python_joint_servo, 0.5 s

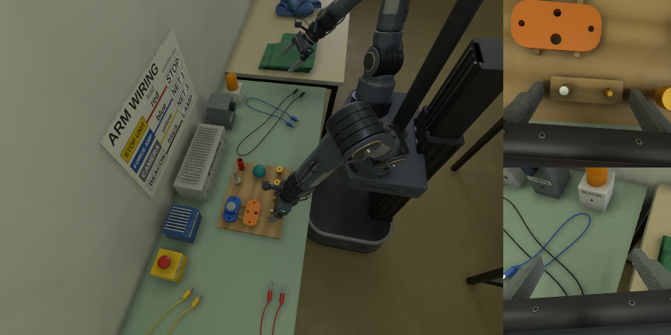R joints 64 8 42 130 57 14 71, 433 -273 185, 64 30 -71, 42 -91 0, 110. L joints 27 28 -8 129 2 -6 141, 375 353 28, 37 0 -93, 0 -100 -1, 106. Torso joints 505. Base. Camera 290 758 982, 19 -49 -85, -97 -22 -8
right.servo_j([1.123, 0.142, 0.735, 2.270, 1.001, 0.244, 1.237])
right.gripper.move(0.110)
left.servo_j([0.477, 0.483, -0.133, 2.260, 0.031, -0.110, 2.458])
left.gripper.move(0.106)
torso.move(0.505)
base.move(0.000, 0.000, 0.000)

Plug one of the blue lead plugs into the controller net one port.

right.servo_j([0.823, 0.562, 0.930, 2.301, 0.783, -0.593, 1.794])
right.gripper.move(0.050)
left.servo_j([0.670, 0.297, 0.146, 2.139, 0.163, 0.319, 2.295])
left.gripper.move(0.078)
torso.move(0.504)
